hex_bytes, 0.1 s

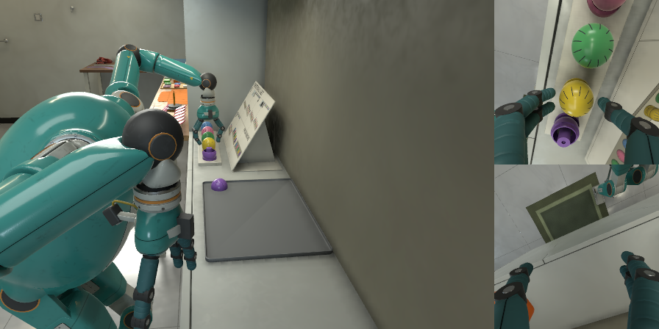R -111 375 416, 0 100 0, 23 0 97, 126, tips 0 -75 146, 12 74 147, -12 74 147. L -149 478 1413, 0 100 0, 94 0 35, 63, tips 0 40 146, 12 -39 147, -12 -40 147. Base. Camera 543, 1 38 92, 100 -2 0

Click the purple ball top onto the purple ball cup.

8008008008008008000008008008008008008008008008007A57F975B7FF80080E7D9800800800800800800800800800800800800
